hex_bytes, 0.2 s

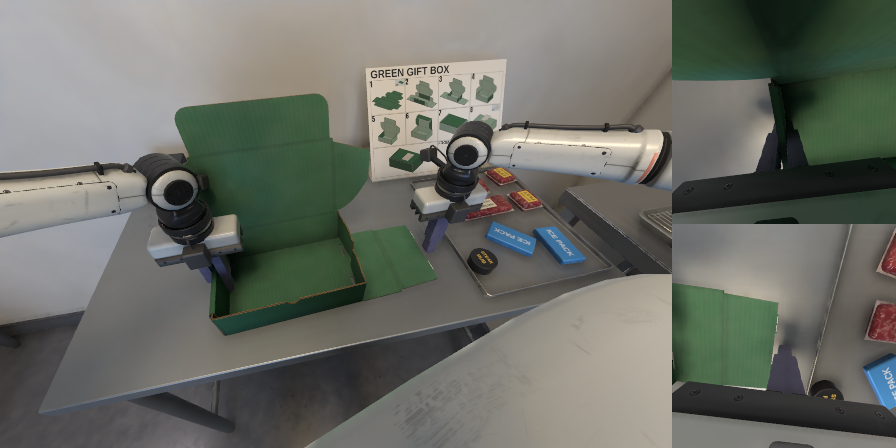R 217 481 380, 0 100 0, 97 0 25, 0. L -225 472 273, -1 100 0, 97 1 26, 9. Base. Head -27 47. Camera 493, 0 73 68, 100 0 0

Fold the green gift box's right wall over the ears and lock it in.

81979D7DF8038067F6FF8800800800800800800FF1800800800800800
